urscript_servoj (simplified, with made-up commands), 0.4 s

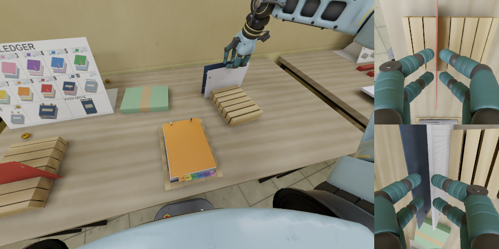R joints -47 138 48 77 -62 69 15, 604 -292 169, 31 5 -95, -94 -15 -32, 12, tips 18 -27 131, 19 1 127, -19 2 127, -19 -26 132. L joints 44 123 -34 110 -63 95 2, 295 501 178, 0 -1 -100, 100 4 0, 6, tips 18 11 131, 19 -11 131, -19 -12 131, -19 12 131. Torso joints 605. Base. Camera 125 -12 446, 58 -11 -80, -18 -98 0
right: servoj([-0.8227, 2.4167, 0.8312, 1.3496, -1.0904, 1.2109, 0.2631])
right: rq_move(228)
right: set_thumb([0.018, -0.027, 0.131])
right: set_index([0.019, 0.001, 0.127])
right: set_middle([-0.019, 0.002, 0.127])
right: set_ring([-0.019, -0.026, 0.132])
left: servoj([0.7699, 2.1496, -0.5943, 1.9120, -1.0958, 1.6643, 0.0342])
left: rq_move(241)
left: set_thumb([0.018, 0.011, 0.131])
left: set_index([0.019, -0.011, 0.131])
left: set_middle([-0.019, -0.012, 0.131])
left: set_ring([-0.019, 0.012, 0.131])
set_torso([0.605])
set_base([0.000, 0.000, 0.0000])

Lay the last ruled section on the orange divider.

right: servoj([-0.8476, 2.3972, 0.8005, 1.4012, -1.1160, 1.1418, 0.2861])
right: rq_move(226)
right: set_thumb([0.018, -0.028, 0.132])
right: set_index([0.019, 0.001, 0.128])
left: rq_move(240)
set_base([0.000, 0.000, -0.0002])
